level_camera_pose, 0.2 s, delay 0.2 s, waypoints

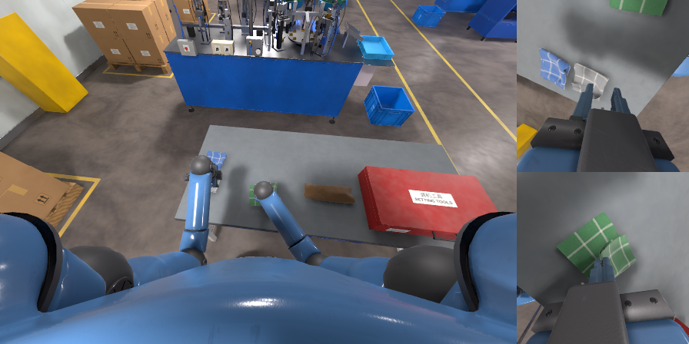R 21 808 378, 0 92 39, 37 -36 86, 2. L -202 719 397, -1 97 26, 2 26 -97, 35. Base. Head 0 58. Camera 1682, 0 85 53, 100 0 0
R505702344500592539537464586002 L449680349499597526502526403035 B500500500 E500500

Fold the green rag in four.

R503704343500590544527457586002 L449680349499597526503526403035 E504500
